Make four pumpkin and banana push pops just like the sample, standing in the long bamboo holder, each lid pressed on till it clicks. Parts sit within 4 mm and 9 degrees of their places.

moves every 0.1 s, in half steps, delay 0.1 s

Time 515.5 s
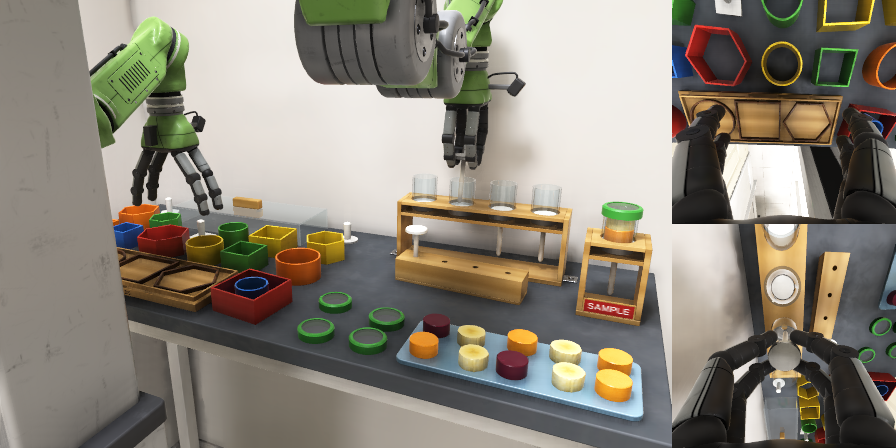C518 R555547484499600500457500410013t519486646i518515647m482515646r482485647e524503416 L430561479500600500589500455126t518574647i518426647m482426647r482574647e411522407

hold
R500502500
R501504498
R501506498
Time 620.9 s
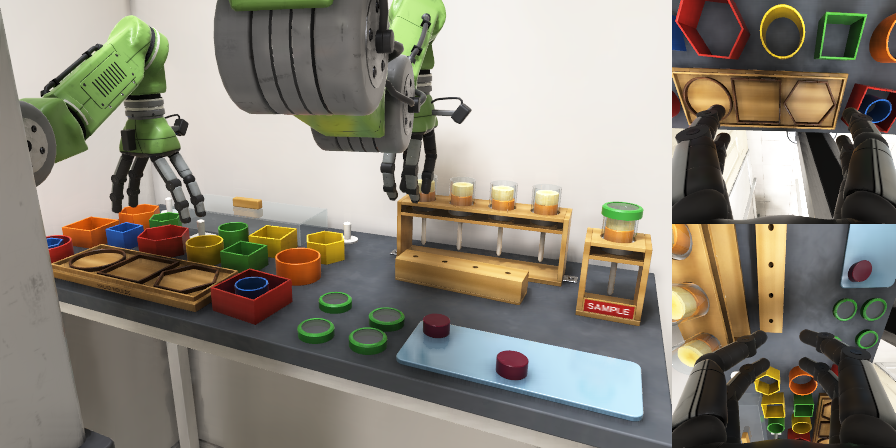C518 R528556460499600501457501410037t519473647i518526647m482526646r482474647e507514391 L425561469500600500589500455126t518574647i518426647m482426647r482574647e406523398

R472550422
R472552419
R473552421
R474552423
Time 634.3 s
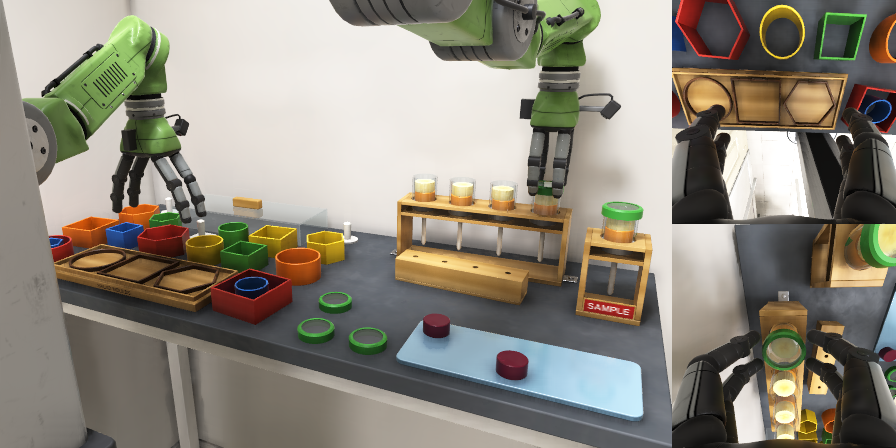C518 R587555468499600501457500410052t519466647i518534647m482534646r482466647e539492407 L425561469499600500589500455126t518574647i518426647m482426647r482574647e406523397

R475462483
R455476467
R434496451
R420506443
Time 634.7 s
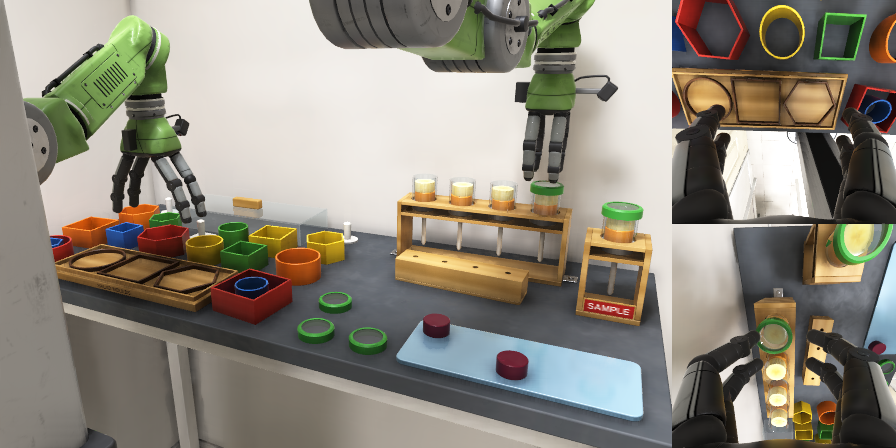C518 R582548464499600501457501410052t519466647i518534647m482534646r482466647e535497403 L425561469499600500589500455126t518574647i518426647m482426647r482574647e406523397

R416510442
R415518443
R419524444
R422530444
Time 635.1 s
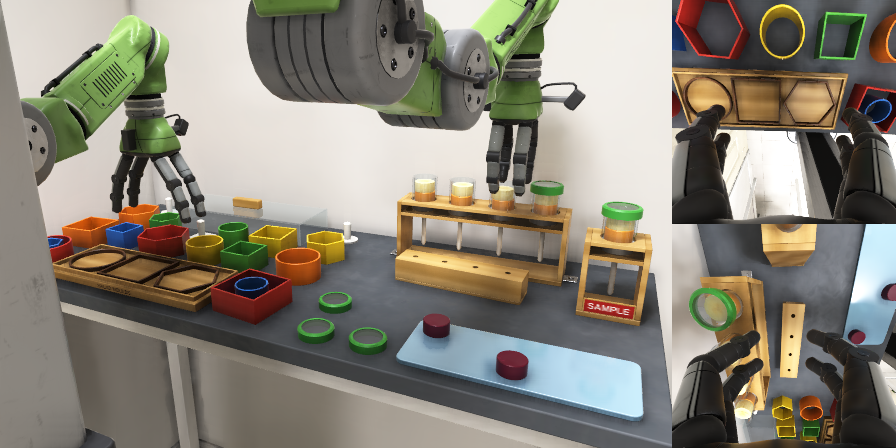C518 R564550452500600502457502410052t519466647i518534647m482534646r482466647e522510390 L425561469499600500589500455126t518574647i518426647m482426647r482574647e406523397

R422536444
R422540444
R421540445
R422542447
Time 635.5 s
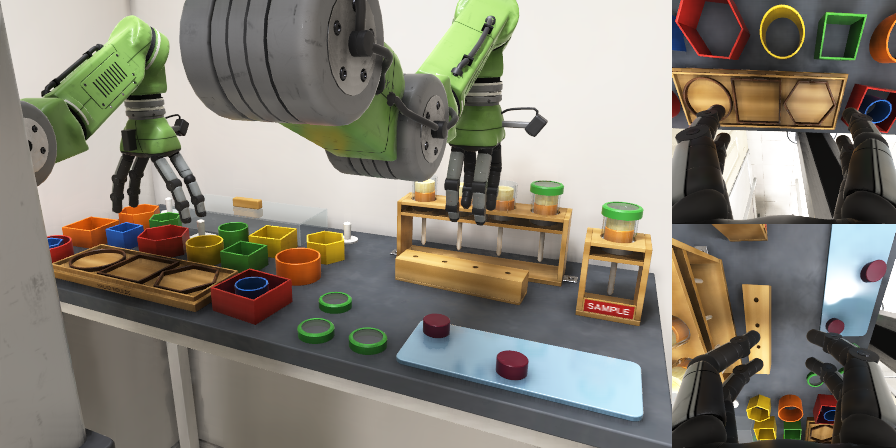C518 R547558440500600501457501410052t519466647i518534647m482534646r482466647e510519376 L425561469499600500589500455126t518574647i518426647m482426647r482574647e406523398

R425542446
R425540446
R424538445
R422538447
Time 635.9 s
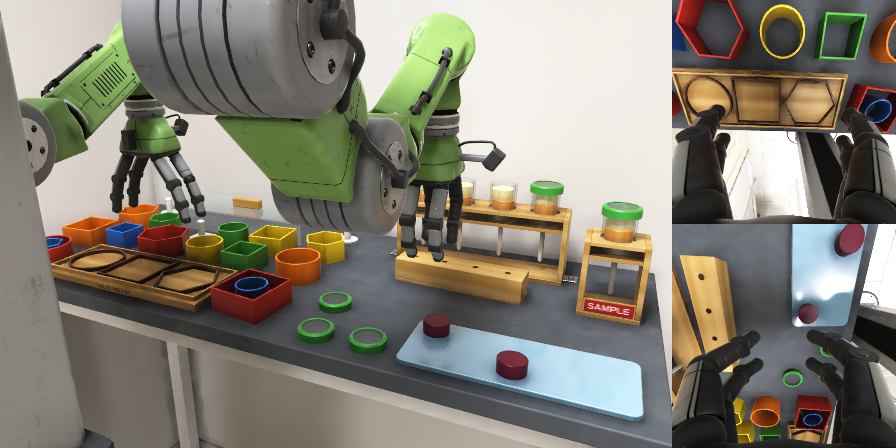C518 R531567429500600501457501410052t519466647i518534647m482534646r482466647e500526362 L425561469499600500589500455126t518574647i518426647m482426647r482574647e406523398

R426540449
R431544451
R442548457
R461552472
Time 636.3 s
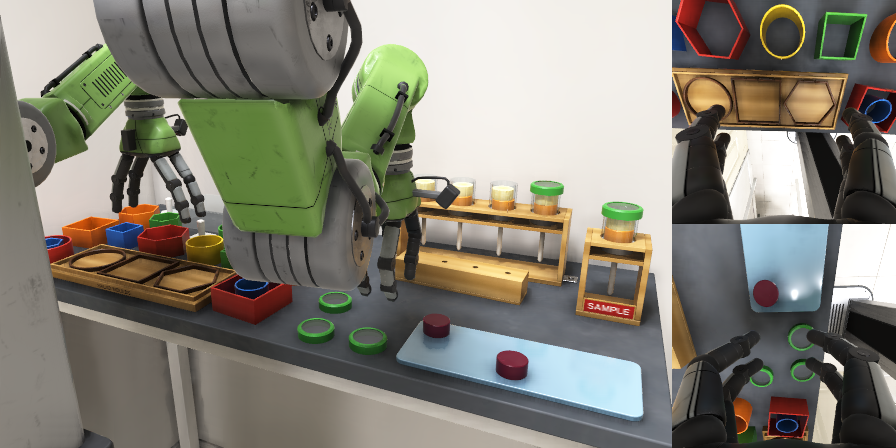C518 R515575417499600501457501410052t519466647i518534647m482534646r482466647e493531346 L425561469499600500589500455126t518574647i518426647m482426647r482574647e406523398

R481550485
R492538494
R498526499
hold
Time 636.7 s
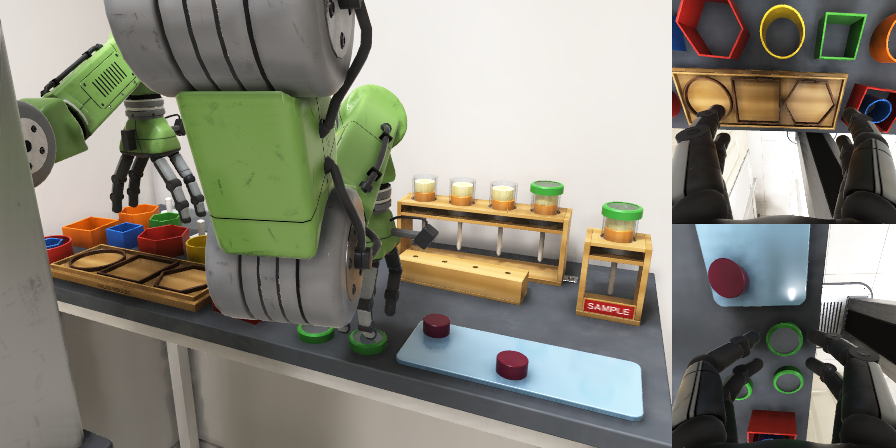C518 R509586414499600500457500410052t519466647i518534647m482534646r482466647e492534340 L425561469499600500589500455126t518574647i518426647m482426647r482574647e406523398

R500502497
hold
hold
hold
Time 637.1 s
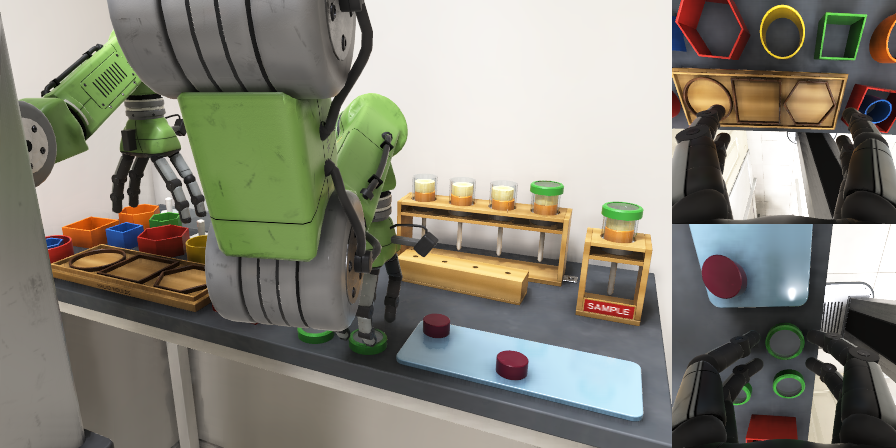C518 R509588414499600500457500410052t519466647i518534647m482534646r482466647e491534340 L425561469499600500589500455126t518574647i518426647m482426647r482574647e406523398

hold
R501500498
R503500500
hold
hold
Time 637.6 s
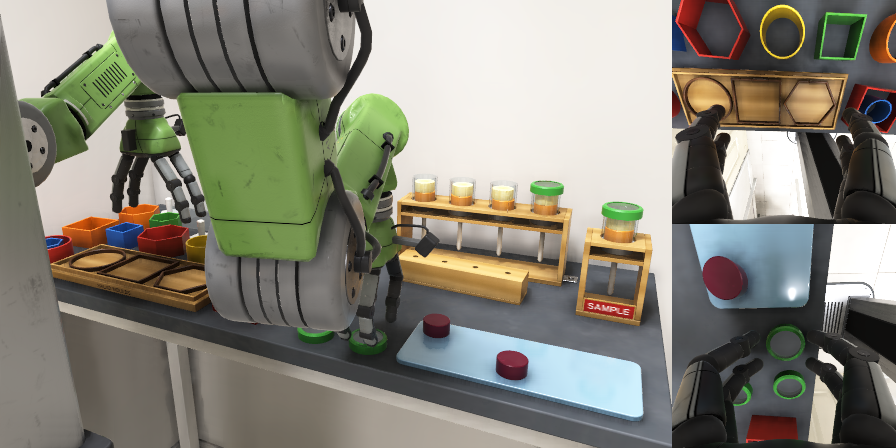C518 R510588414499600500457500410052t519466647i518534647m482534646r482466647e491535340 L425561469499600500589500455126t518574647i518426647m482426647r482574647e406523398

hold
R500502497
R498506496
R498510496
R500514497
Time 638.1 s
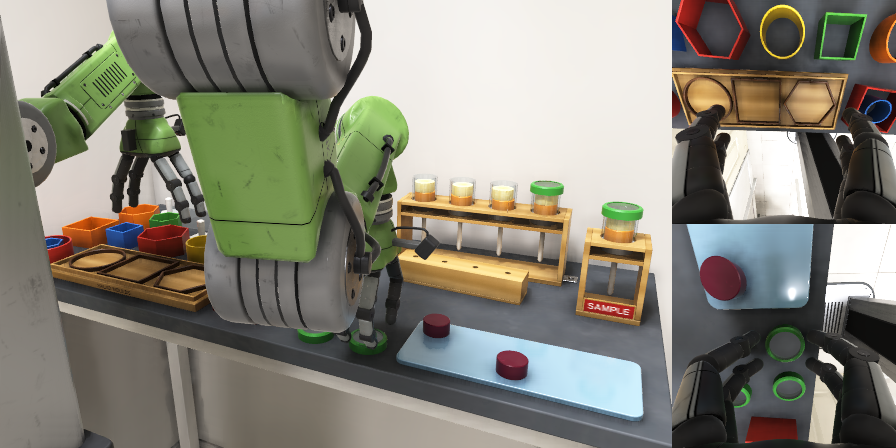C518 R509589413499600500457500410052t519466647i518534647m482534646r482466647e491535340 L425561469500600500589500455126t518574647i518426647m482426647r482574647e406523398

R500516497
R501514498
R498512499
R498508499
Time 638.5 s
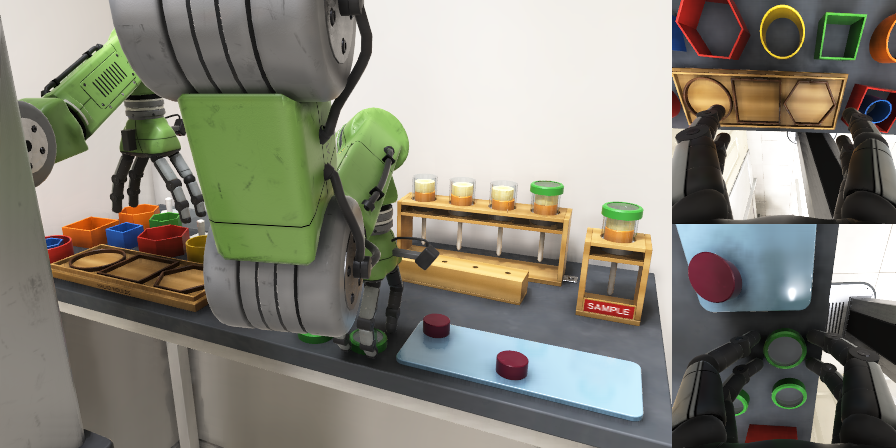C518 R510592413499600500457500410052t519466647i518534647m482534646r482466647e491535339 L425561469500600500589500455126t518574647i518426647m482426647r482574647e406523398

R500504497
Rt500503500i500497500m500498500r500503500
Rt500506500i500495500m500495500r500505500
hold
Rt500506500i500495500m500495500r500505500
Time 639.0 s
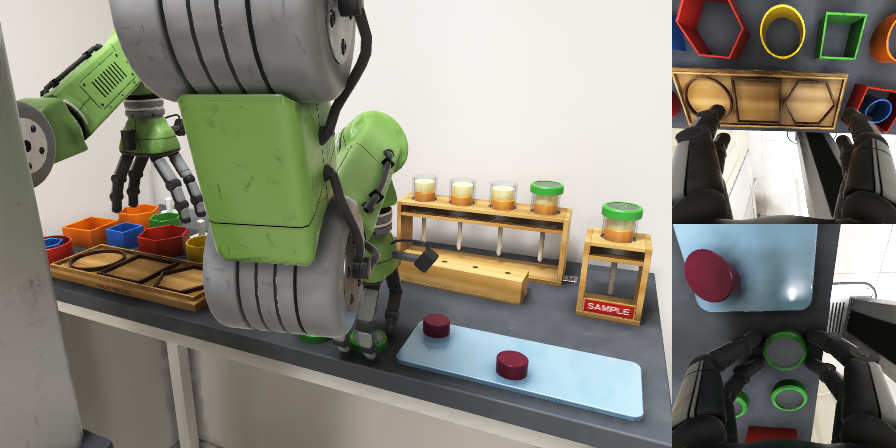C518 R509593413499600501457500410049t519469647i518533647m482533646r482467647e491535339 L425561469500600500589500455126t518574647i518426647m482426647r482574647e406523398

Rt500506500i500495500m500495500r500505500
Rt500506500i500495500m500495500r500505500
Rt500503500i500495500m500499500r500505500
Rt500500499i500495500m500501500r500505500
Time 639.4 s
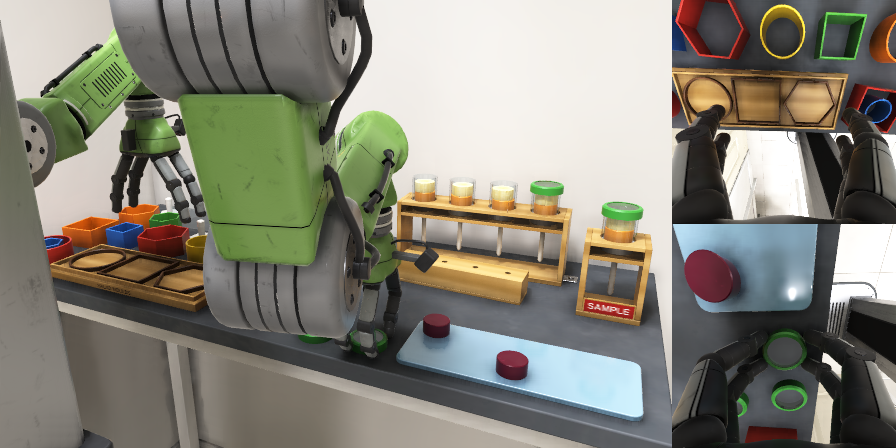C518 R510593413499600501457500410038t519475647i518529647m482528647r482473647e491535339 L425561469500600500589500455126t518574647i518426647m482426647r482574647e406523398

Rt500503499i500498500m500498500r500502500
Rt500508498i500492498m500491498r500507498
Rt500512497i500486496m500484496r500513496
R500502497t500513496i500482495m500481495r500517495
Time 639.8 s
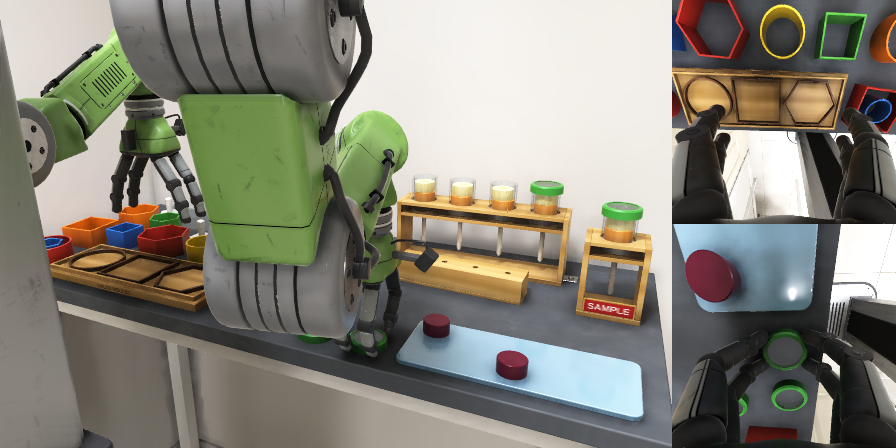C518 R510593413499600501457500410036t519476647i518528647m482528647r482474647e491535339 L425561469500600500589500455126t518574647i518426647m482426647r482574647e406523398

R500494497r500516495
R500482497m500482495
R501466498t499512496
R501450498
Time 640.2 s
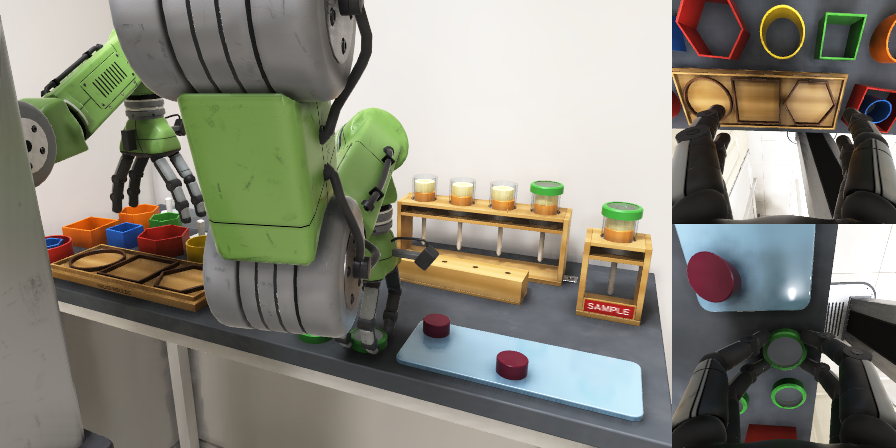C518 R510591413499600501457500410032t519477647i518526646m482526646r482476646e491535339 L425561469499600500589500455126t518574647i518426647m482426647r482574647e406523398

R506434502
R515426510
R532432528
R548444545
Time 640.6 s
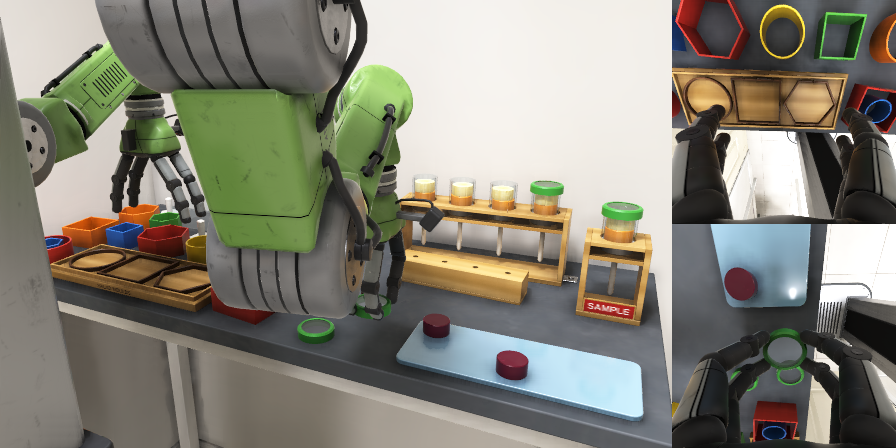C518 R511577414499600501457501410032t519477647i518526646m482526646r482476646e492532342 L425561469500600500589500455126t518574647i518426647m482426647r482574647e406523398

R557452557
R560456560
R560458560e532462573 Le500502500
R558456559
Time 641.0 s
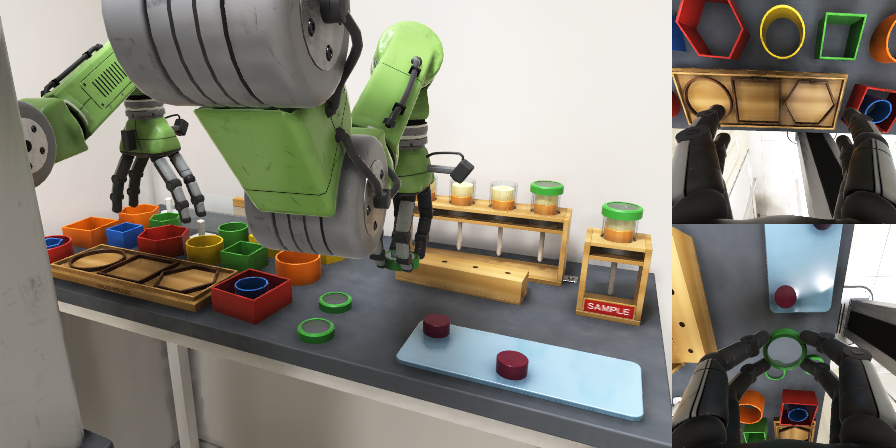C518 R523567426498600500457500410032t519477646i518525646m482526646r482476646e497527358 L425561469500600500589500455126t518574647i518426647m482426647r482574647e406523398

R560456560
R561458558
R560456557
R558454559
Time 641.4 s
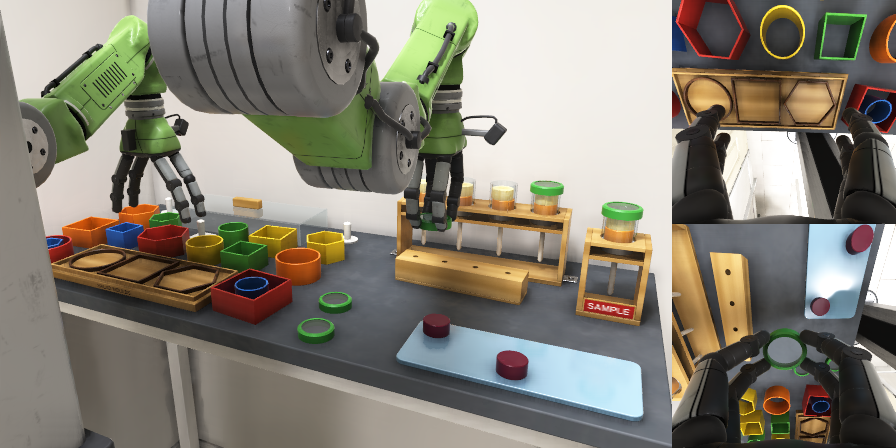C518 R537557440498600500457499410032t519478646i518525646m482526646r482476646e506518374 L425561469500600500589500455126t518574647i518426647m482426647r482574647e406523398

R560456560
R561460561
R563468562
R563476562
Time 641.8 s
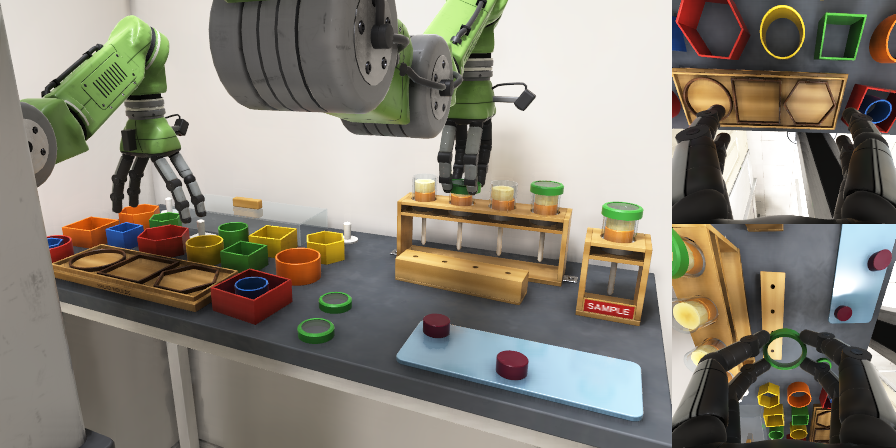C518 R550548454498600500457499410032t519478646i518525646m482526646r482476646e516508389 L425561469499600500589500455126t518574647i518426647m482426647r482574647e406523398

R563484565
R562492567502502497500
R556502559
R544510547
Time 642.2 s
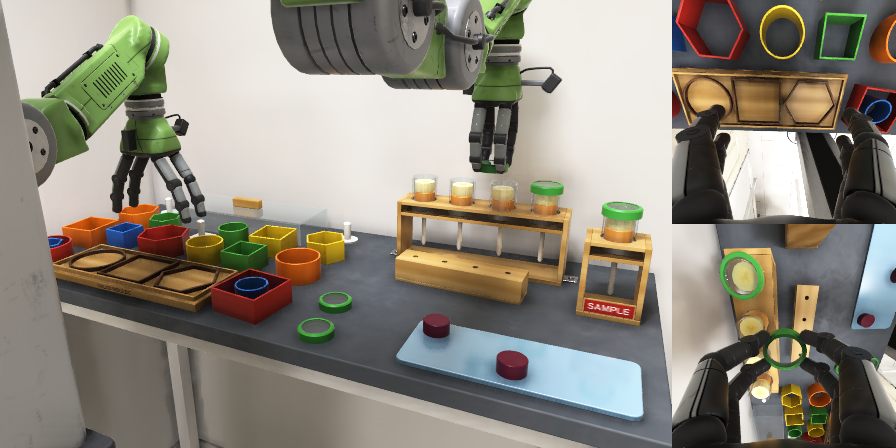C518 R564545468498600499457498410032t519478646i518525646m482526646r482476646e526498404 L425561469499600500589500455126t518574647i518426647m482426647r482574647e406523397

R526520528
R510528513
R500526503
R498518499
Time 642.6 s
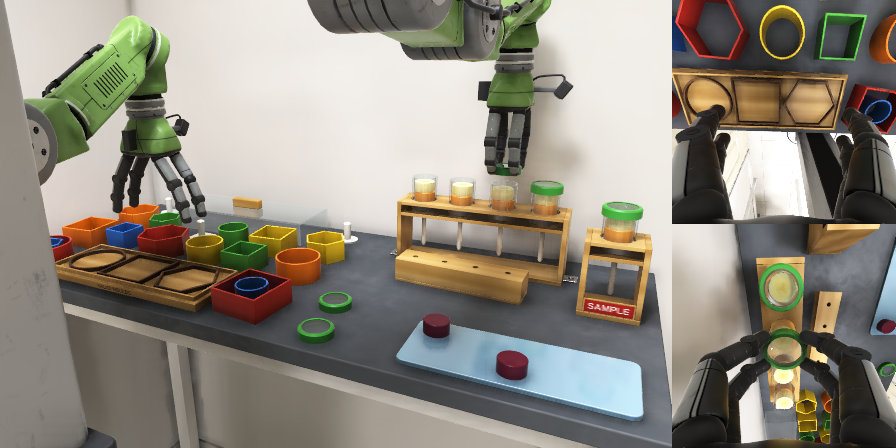C518 R571549476499600499457499410032t519478646i518525646m482526646r482476646e531492411 L425561469499600500589500455126t518574647i518426647m482426647r482574647e406523397

hold
hold
R498500499
hold
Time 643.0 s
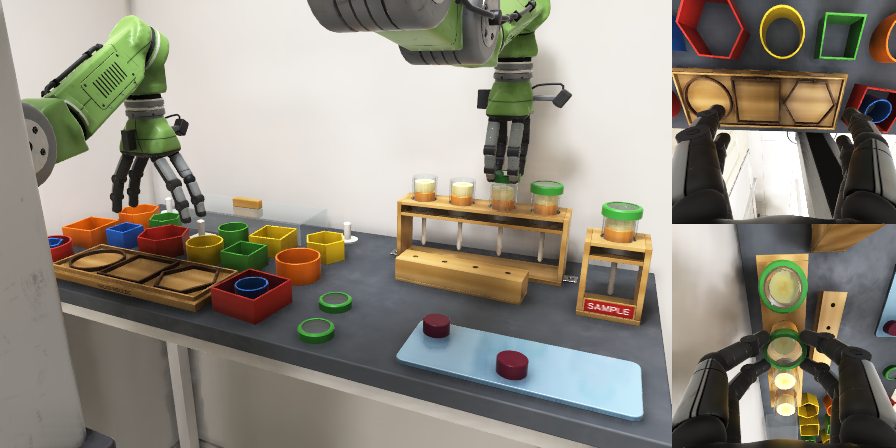C518 R571552476499600500457500410032t519478646i518525646m482526646r482476646e531493410 L425561469499600500589500455126t518574647i518426647m482426647r482574647e406523397

Rt499514495i500481494m500479493r500520493
R497500498501500498500t499522491i500471488m500468487r500530487
R497502498502500497500t499524489i500467485m500465484r500534484
R497502498
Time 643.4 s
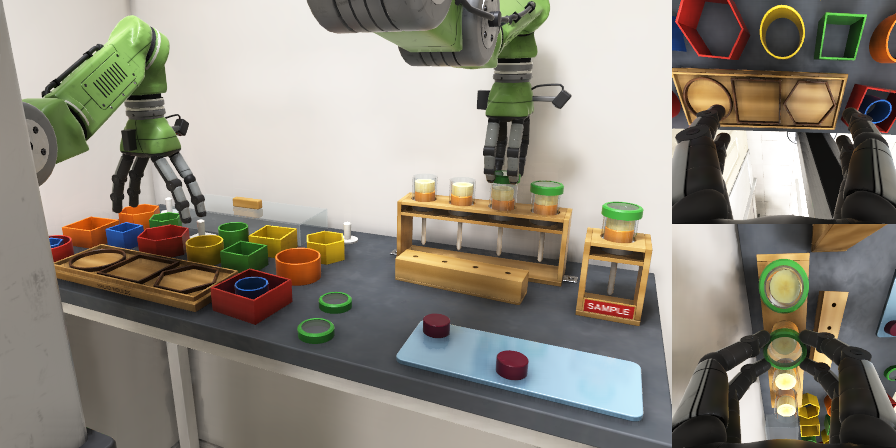C518 R571552476500600501457500410031t519478646i518525646m482526646r482476646e531494410 L425561469499600500589500455126t518574647i518426647m482426647r482574647e406523397

R497502498t499524490m500465484
R498504496
R500506497
R500506497
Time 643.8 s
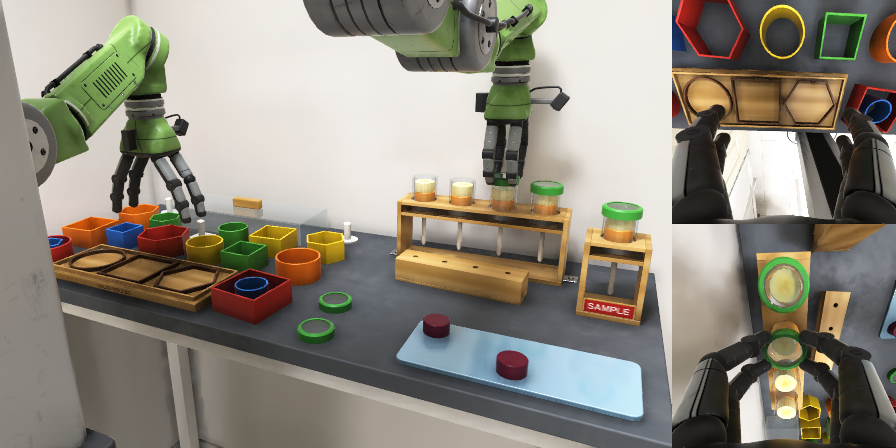C518 R571553476501600501457501410030t519479646i518525646m482525646r482477646e530495410 L425561469499600500589500455126t518574647i518426647m482426647r482574647e406523397

R498504496
R498504496
R500504497
R500504497
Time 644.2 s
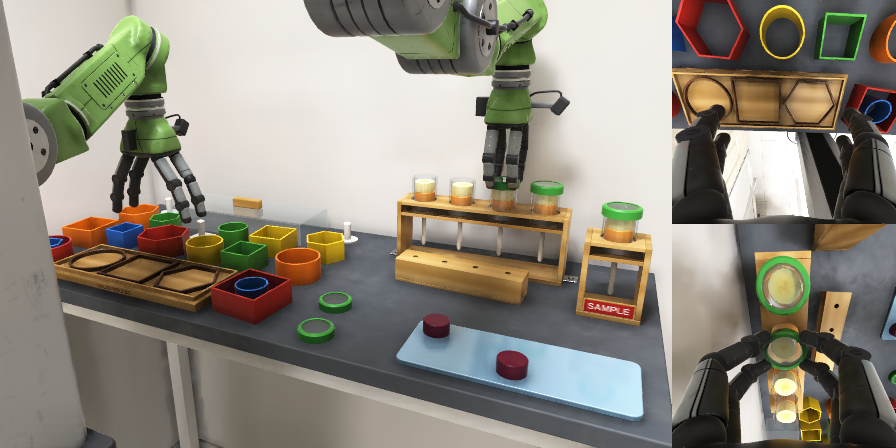C518 R571555476501600501457501410030t519479646i518525646m482525646r482477646e530496409 L425561469499600500589500455126t518574647i518426647m482426647r482574647e406523397

R498506496
R497508498
R497510498
R497512498500500500500
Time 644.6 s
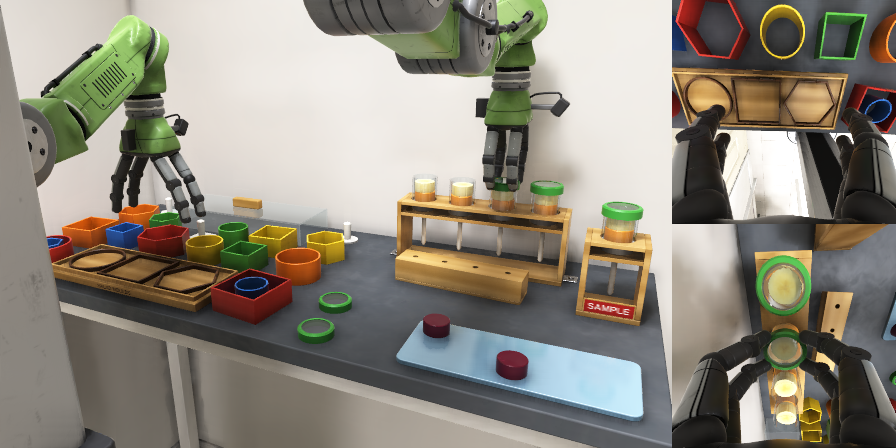C518 R571555476501600502457502410030t519479646i518525646m482525646r482477646e530496410 L425561469500600500589500455126t518574647i518426647m482426647r482574647e406523398

R497514498
hold
hold
R497510498
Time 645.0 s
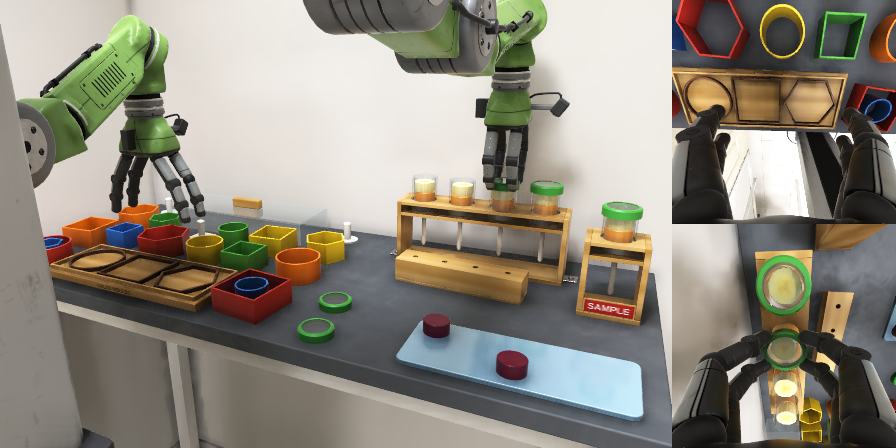C518 R571555476501600502457502410030t519479646i518525646m482525646r482477646e530496410 L425561469500600500589500455126t518574647i518426647m482426647r482574647e406523398

R497504498
R498500496
R498498496
R498494496
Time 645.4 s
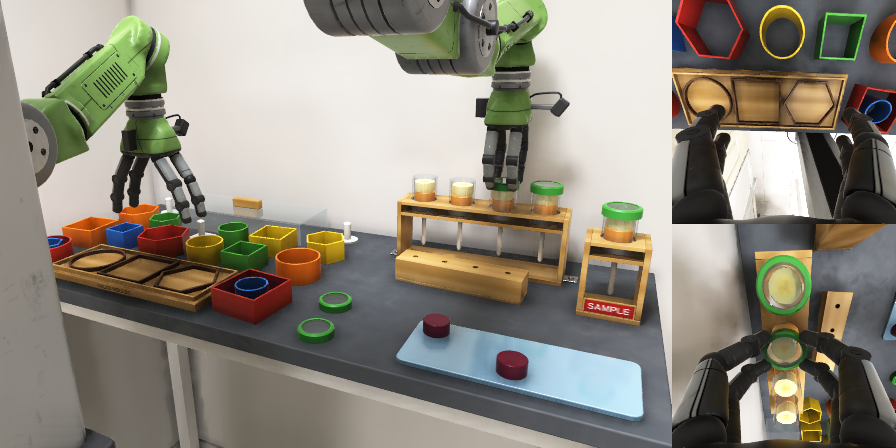C518 R571555476501600502457502410030t519479646i518524646m482525646r482477646e530496409 L425561469499600500589500455126t518574647i518426647m482426647r482574647e406523398

R498492496
hold
hold
hold
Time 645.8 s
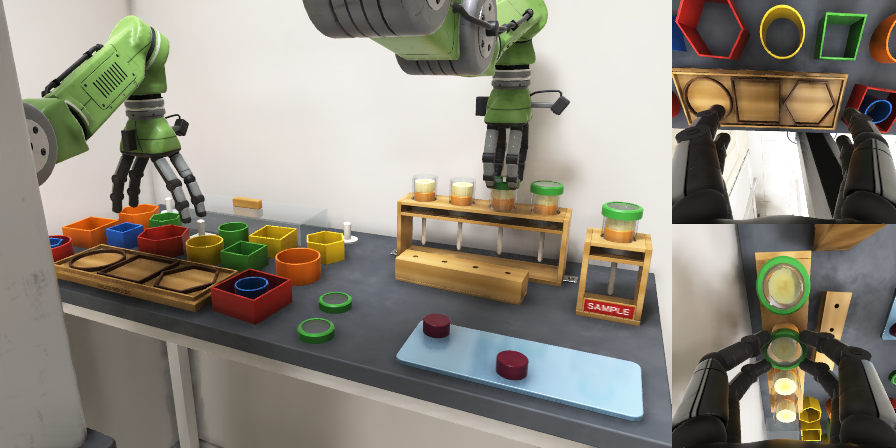C518 R571554476501600502457502410030t519479646i518524646m482525646r482477646e530496409 L425561469499600500589500455126t518574647i518426647m482426647r482574647e406523397

hold
hold
hold
R497496498
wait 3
R500500497
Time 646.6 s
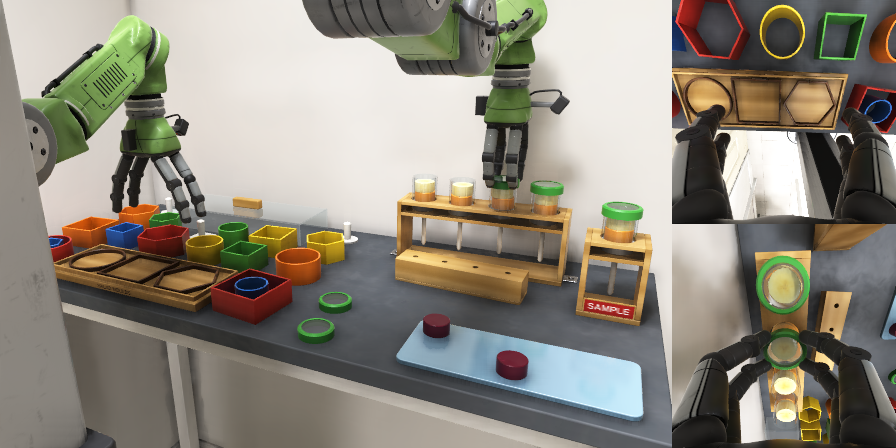C518 R571554476501600502457502410030t519479646i518524646m482525646r482477646e530496409 L425561469499600500589500455126t518574647i518426647m482426647r482574647e406523397

R500502497
R498502496
R497502498
hold
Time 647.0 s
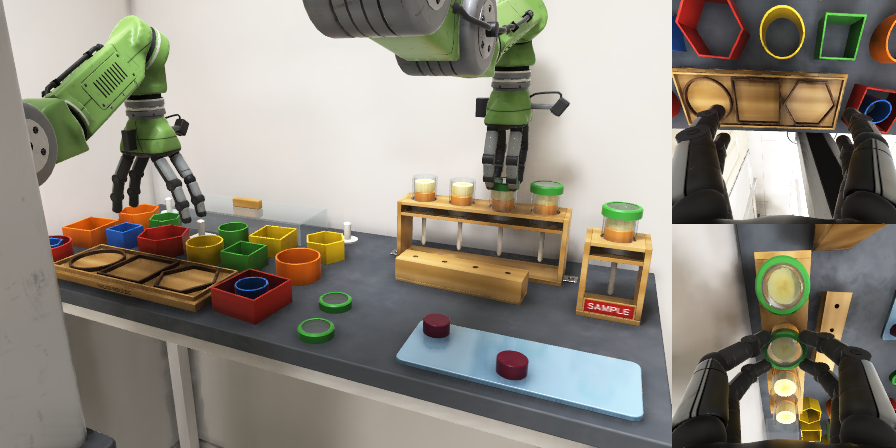C518 R571555476501600502457502410030t519479646i518524646m482525646r482477646e530496409 L425561469499600500589500455126t518574647i518426647m482426647r482574647e406523397

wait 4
Rt499512496i501482494m501481494r501518494
Rt500499500i500499500m500499500r500501500
Ri500501500m500501500r500499500
Rt500499500i500501500m500501500r500499500
Rt500499500i500501500m500501500r500499500
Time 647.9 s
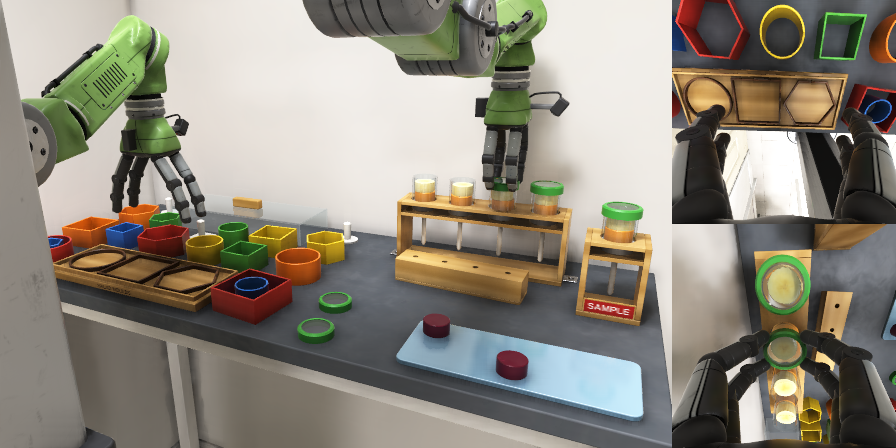C518 R571555476501600502457502410034t519477646i518526646m482527646r482475646e530496409 L425561469499600500589500455126t518574647i518426647m482426647r482574647e406523397

Rt500498500i500502500m500502500r500498500
Rt499490500i500508500m500508500r500492500
Rt499489500i500510500m500509500r500490500
Ri500508500m500506500r500493500
Rt500498500i500502500m500501500r500497500
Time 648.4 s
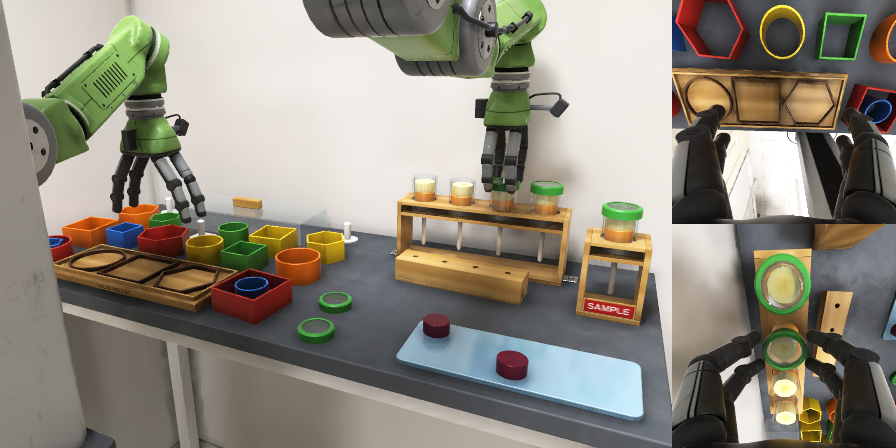C518 R571555476501600501457502410052t519467646i518534646m482534646r482467646e530496409 L425561469499600500589500455126t518574647i518426647m482426647r482574647e406523397

Ri500498500
Rr500501500
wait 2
R500490497
R497480498
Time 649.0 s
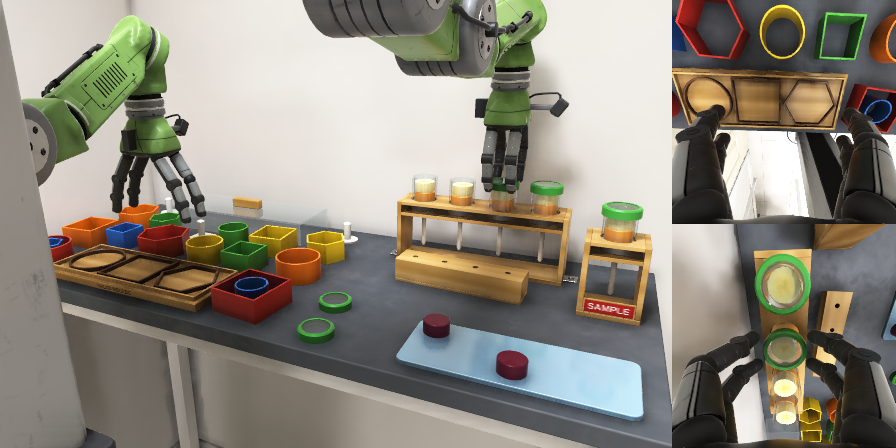C518 R571555476501600502457502410052t519466646i518534646m482534646r482466646e530496409 L425561469499600500589500455126t518574647i518426647m482426647r482574647e406523397

R487468490
R474464482
R453476466
R433492453
